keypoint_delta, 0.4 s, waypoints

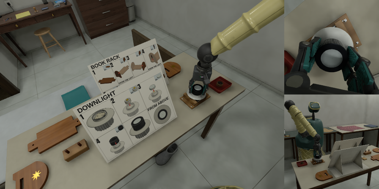R 247 603 533, 0 100 0, -96 0 30, 57. Camera 680, -8 75 65, 99 11 0

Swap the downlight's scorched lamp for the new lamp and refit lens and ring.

R498499499470501470534501532
